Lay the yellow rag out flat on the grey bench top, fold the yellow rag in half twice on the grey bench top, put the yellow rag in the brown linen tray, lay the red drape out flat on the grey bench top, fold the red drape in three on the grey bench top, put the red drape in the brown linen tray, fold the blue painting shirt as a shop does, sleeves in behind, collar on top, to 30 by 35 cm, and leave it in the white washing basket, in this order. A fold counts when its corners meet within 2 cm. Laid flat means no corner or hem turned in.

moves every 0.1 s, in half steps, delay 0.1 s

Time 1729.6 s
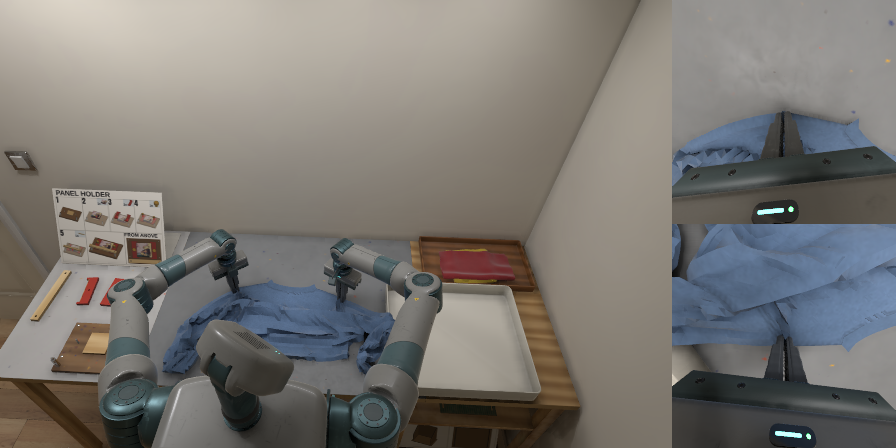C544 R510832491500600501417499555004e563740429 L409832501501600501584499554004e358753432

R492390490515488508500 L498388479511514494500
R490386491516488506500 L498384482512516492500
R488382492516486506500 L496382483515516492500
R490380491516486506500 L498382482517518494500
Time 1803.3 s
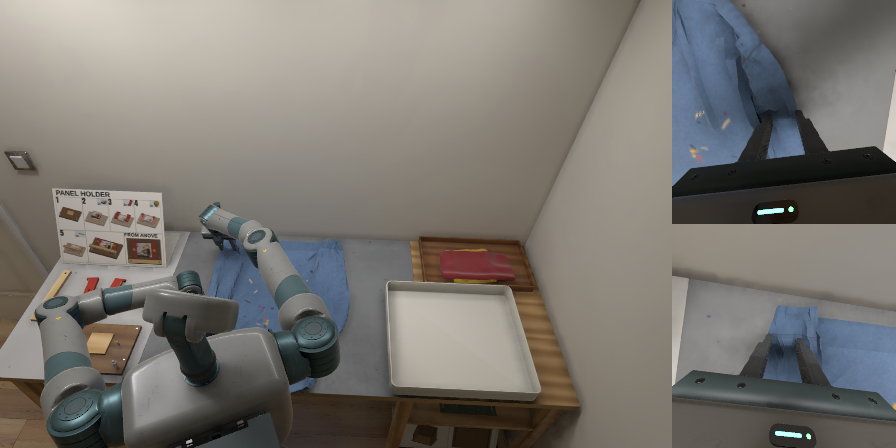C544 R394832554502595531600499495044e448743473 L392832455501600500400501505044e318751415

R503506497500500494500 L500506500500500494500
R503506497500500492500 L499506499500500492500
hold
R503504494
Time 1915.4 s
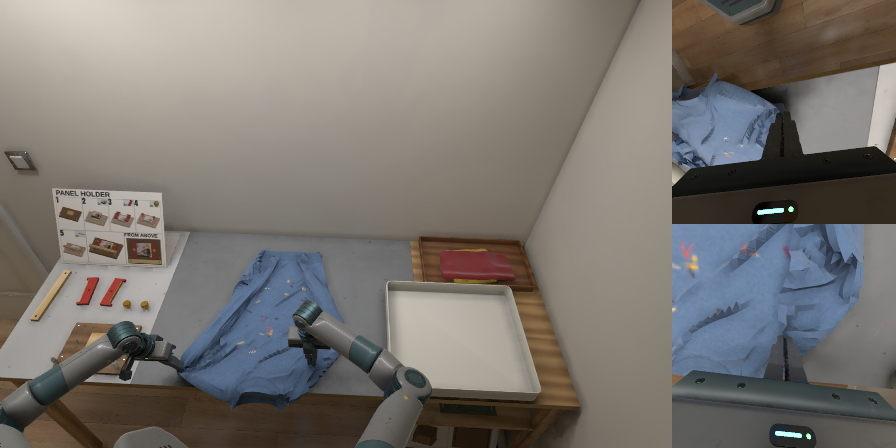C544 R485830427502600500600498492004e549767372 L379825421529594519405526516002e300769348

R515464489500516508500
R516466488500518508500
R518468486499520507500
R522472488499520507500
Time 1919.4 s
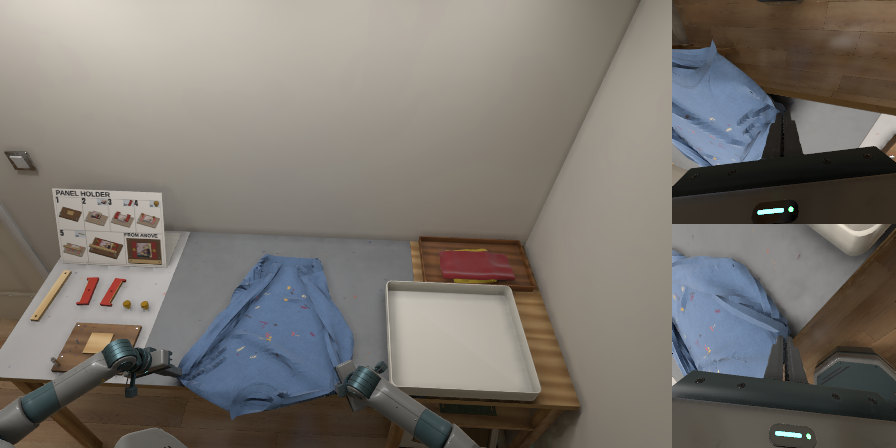C544 R507826402478589539539545420004e588771323 L379827415529592528407534486002e296771339

hold
hold
hold
hold
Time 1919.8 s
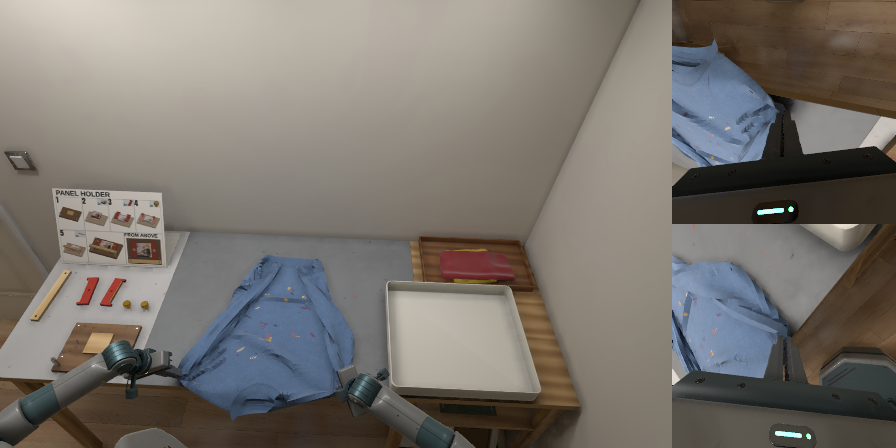C544 R507827402478588541537547420004e589772321 L379827415529591529407534485002e296771339

hold
R501496499499502501500 L499494499500494497500
R501490501500504503500 L499488499500490494500
R501480501502508507500 L500480497498482490500
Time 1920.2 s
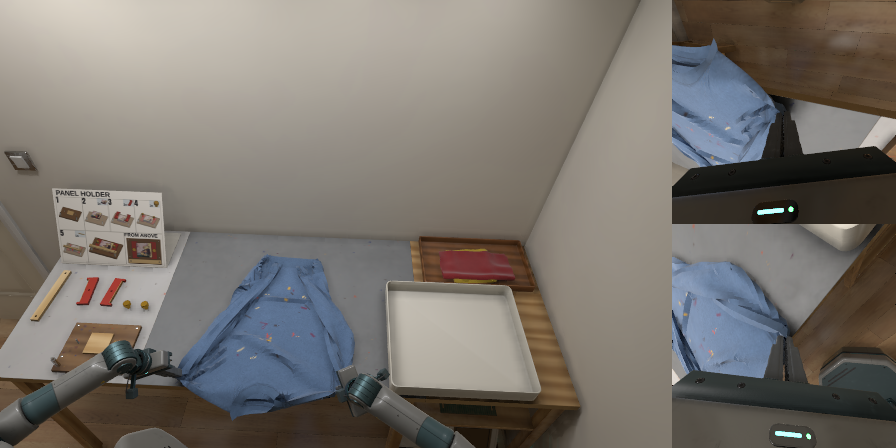C544 R508827402478588541536547419004e589771321 L379827415529591529407534484002e296771339

R501472501502510510500 L500472497496476486500
R501466501503510511500 L500466494496472483500
R501462501502510513500 L498462496496470480500
R501458501502510513500 L500460494496470480500
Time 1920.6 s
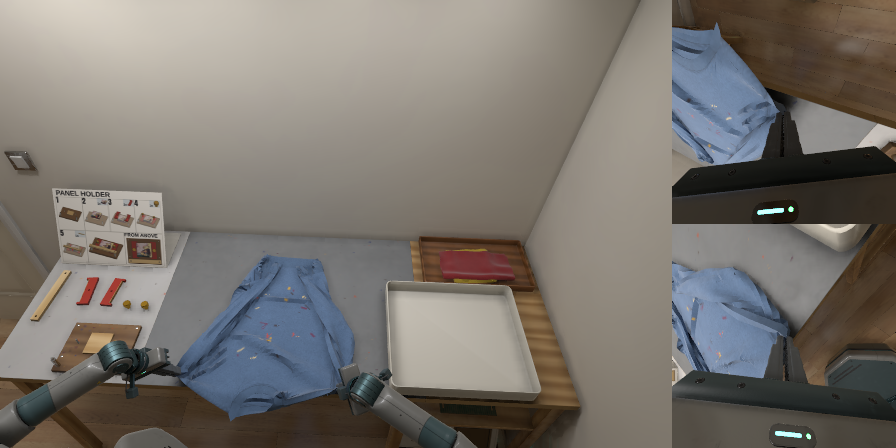C544 R508822403476587544530549418004e590770320 L379823415532589531413541471002e294770337

R501456501504508514500 L501458496495470479500
R501454501504508514500 L501456499495470479500
R500454500502508515500 L500454500493470478500
R499450501502508515500 L500452497493472478500
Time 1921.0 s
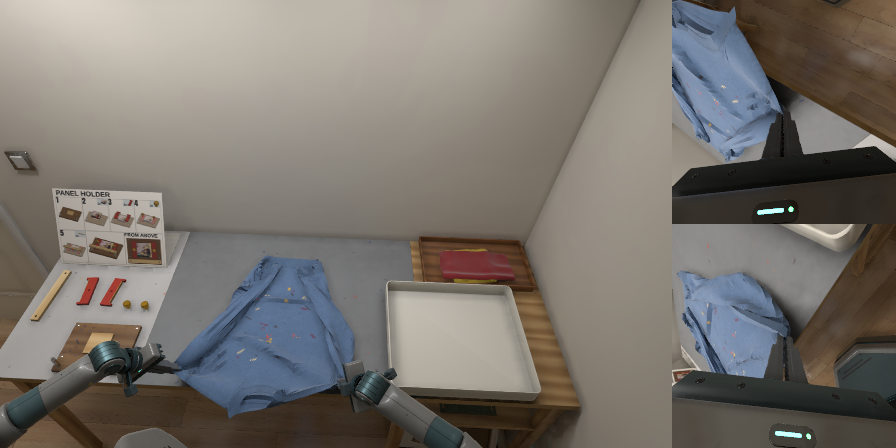C544 R508817403472584546523552418004e592767318 L379817414536587534423548458002e292769335

R499450501501506514500 L499448499495474476500e491494483
R500448503501504514500 L499446499495474476500
R500448503501504514500 L497448497492474476500
R500446503502504515500 L496448496492474476500
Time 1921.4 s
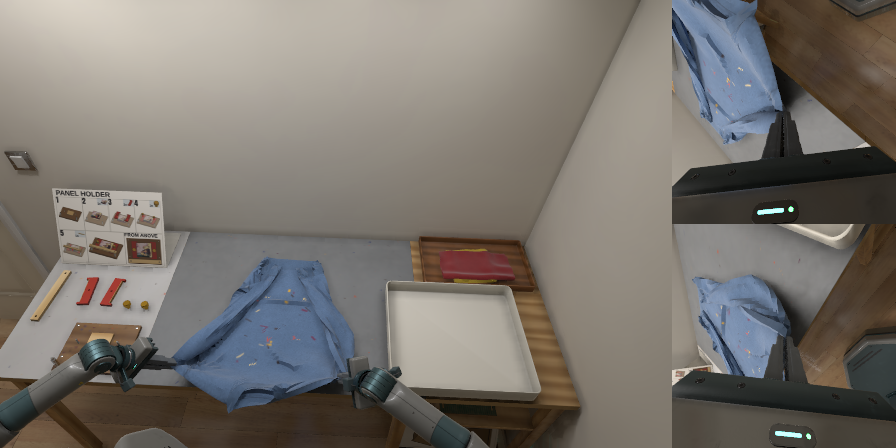C544 R508809404467582547516554417004e594764317 L379809414541583537437556445002e290767332

R501446501502504515500 L498446496490474475500
R501446501501502517500 L501446496490474475500
R501446501499502516500 L501446496490474475500
R502446504499502516500 L501444493487476475500
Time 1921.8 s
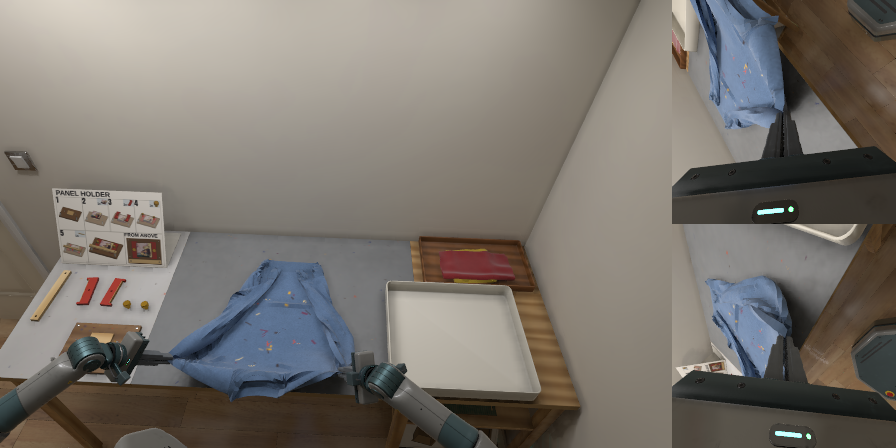C544 R508801404461578549509556417004e596759315 L379801414546579539454560434002e288765329

R500444503501502517500 L500440494489476474500
R500442503501502517500 L500436494489478474500
R501436501501502517500 L500432492489478474500
R501428501501500520500 L500424492489480474500
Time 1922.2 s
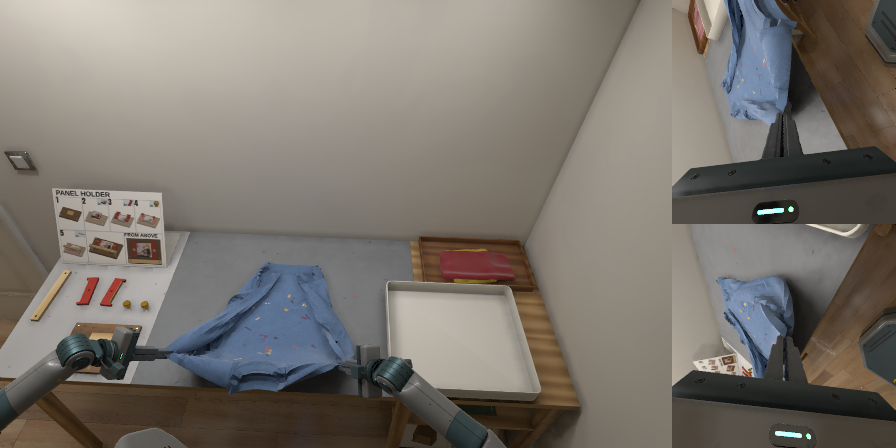C544 R508791405454574549503556417004e599754313 L379791413553574541475560424002e285761326

R504420501501500520500 L497418492489480474500
R504412501502498518500 L495412493490484475500
R503406500504498517500 L495406493495490476500
R501406499504498514500 L497404494501496482500
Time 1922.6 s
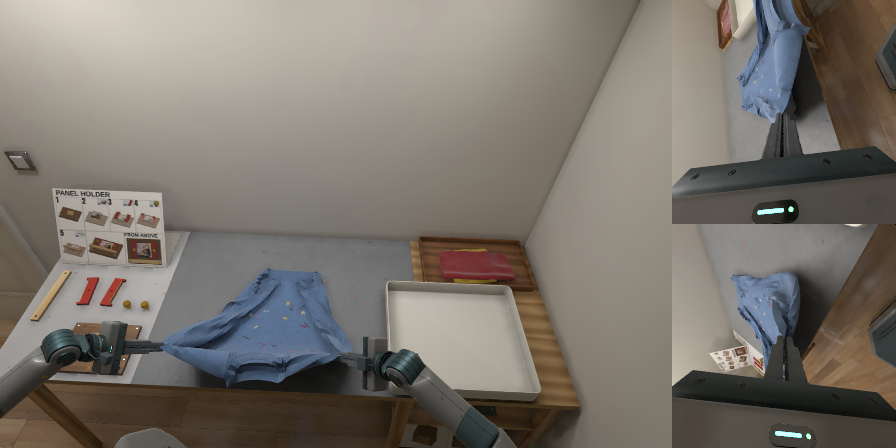C544 R509780406448570549498556417004e601749311 L378780413557570543490558419002e283757325

R500410497505498513500 L498408496502500486500
R500436497 L501432496502500491500
R500462497
hold
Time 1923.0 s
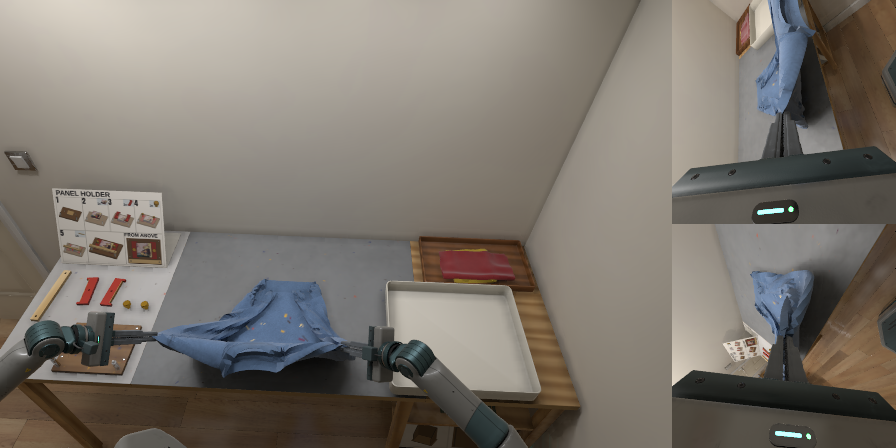C544 R509765406443565550495558419004e602744311 L378765412563565544496558419002e281751325

L500496497501500499500
hold
hold
hold
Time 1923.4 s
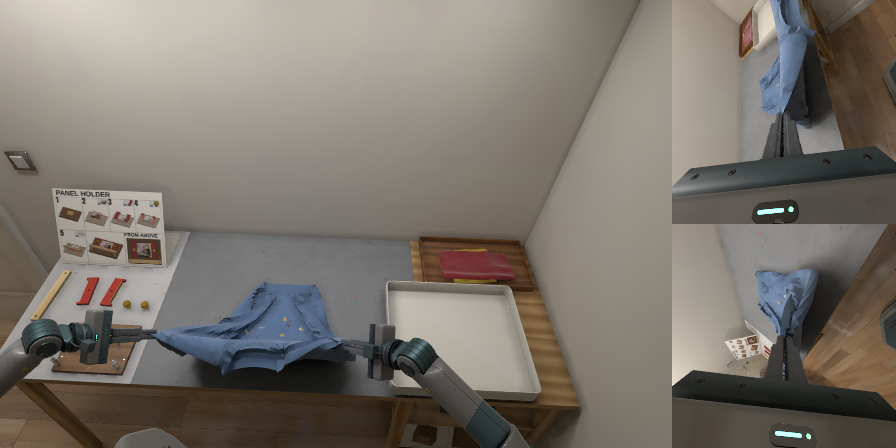C544 R509764406442564550494558419004e602744311 L378764412563564544497559419002e281751325

hold
R499470499503498503500 L500468500503502497500
R499440499506496505500 L499440501505504494500
R501416499509496508500 L499418501508504494500
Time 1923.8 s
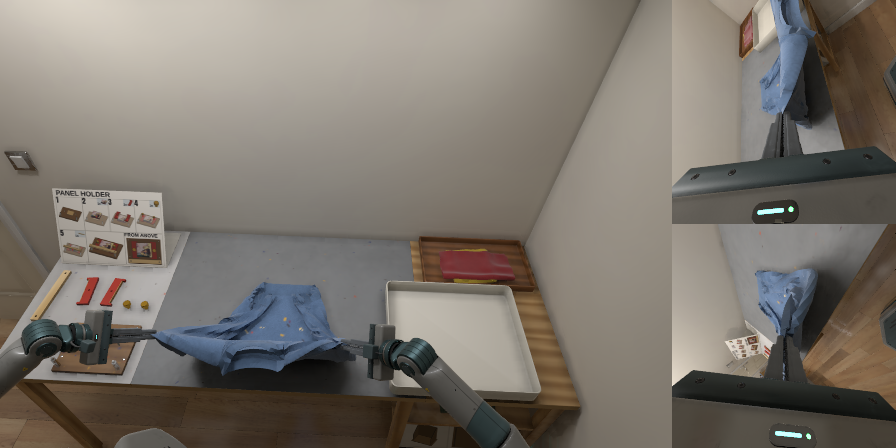C544 R509763406441564550494559419004e602743311 L378762412564563544497559420002e281750325

R503408497510496507500 L497412500508504494500
R501406496510496507500 L500408497508504494500
R501404496509496505500 L501406499508506494500
R501406499509494505500 L501404499508506494500
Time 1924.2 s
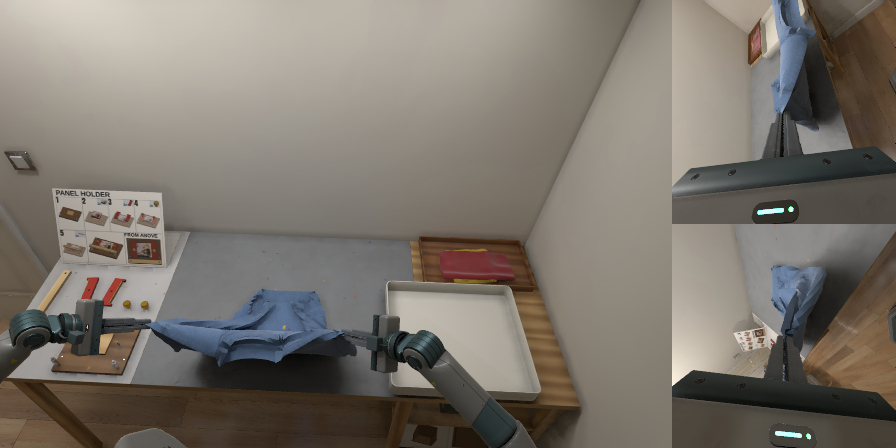C544 R509748406438559552494562422004e603740312 L378748413567559545497563422002e281747328

R501406501510494504500 L500406500510506495500
R503406500510496504500 L497408500508504497500
R503406497509496502500 L497408500508504497500
R503406497509498502500 L500406497508504497500
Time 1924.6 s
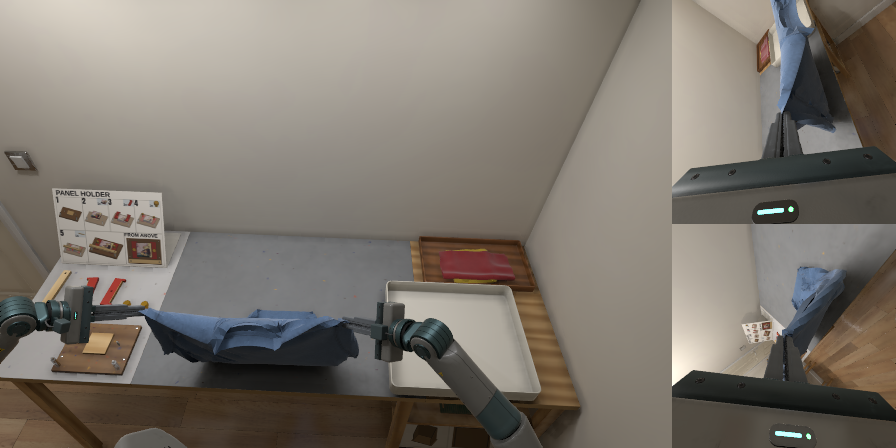C544 R509733406436555553495566425004e602738316 L378733413569556546496566425002e283744334

R498408496 L501402496
R497408497507498504500 L503404497506502497500
R499408499506498503500 L501406499506502497500
R500406500506498503500 L500408500507502495500
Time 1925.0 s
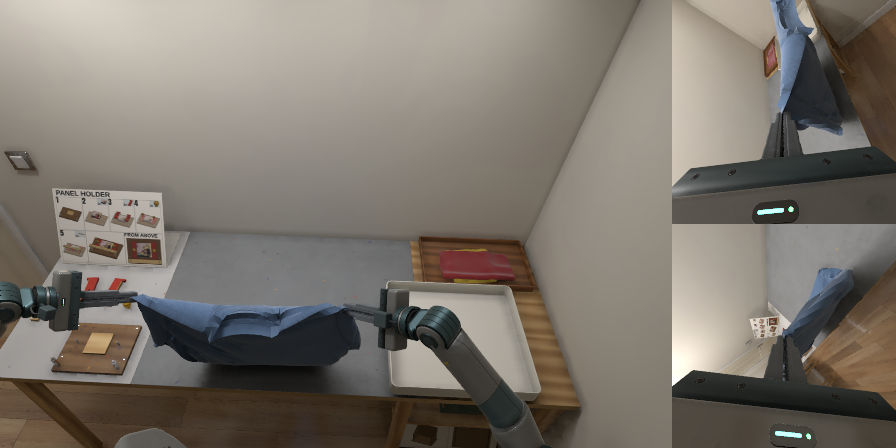C544 R509719406434553554495569427004e600735323 L378718413571553546496569427002e285740342

R501406501507498501500 L499408501
R501406499507498501500 L499408501506502497500
R503404500506498503500 L500406500506502497500
R504402498506498503500 L499406501507502498500
